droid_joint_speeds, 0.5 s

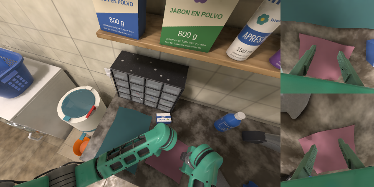R joints -16 -32 75 54 139 119 55, 411 -117 57, 0 0 -100, -98 -18 0, 61. L joints -27 -24 57 69 135 127 83, 383 38 58, 0 0 -100, 98 18 0, 61. Torso joints 441. Base. Camera 253 44 750, 41 34 -85, 64 -77 0

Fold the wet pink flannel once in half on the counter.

[-0.01, 0.08, -0.15, -0.04, 0.09, -0.16, 0.10, 0.41, -0.03, 0.10, -0.16, -0.06, 0.11, -0.19, 0.14, 0.41, 0.000, 0.000, 0.000, 0.000]
